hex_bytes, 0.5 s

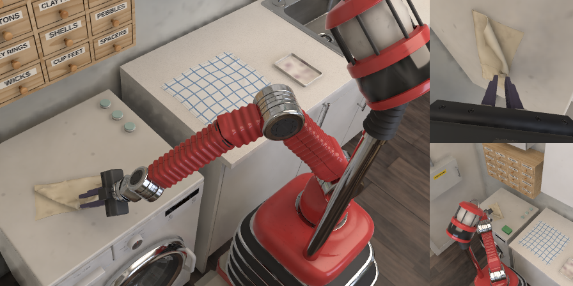R -275 1221 782, -71 68 20, 23 49 -84, 18. Camera 2120, 8 76 65, 100 -10 0

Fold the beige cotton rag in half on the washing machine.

7AF70C8178CE958BC3D13
